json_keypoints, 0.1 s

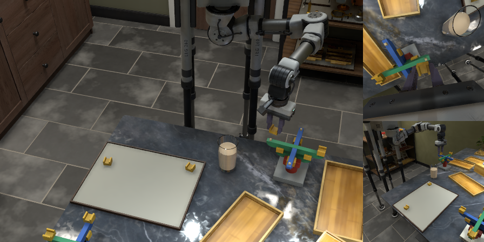R 667 178 209, 0 0 -100, -51 -86 0, 29. Base. Camera 1881 -45 1358, -73 -6 -68, -5 100 -4
{"arm": {"points": [666.9, 178.1, 329.1, 679.6, 199.3, 209.1, 654.8, 156.9, 209.1]}, "base": [0.0, 0.0, 0.000]}

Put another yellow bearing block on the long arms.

{"arm": {"points": [641.3, 225.9, 331.4, 649.6, 243.8, 211.4, 632.8, 208.4, 211.4]}, "base": [-0.1, 0.1, 0.000]}
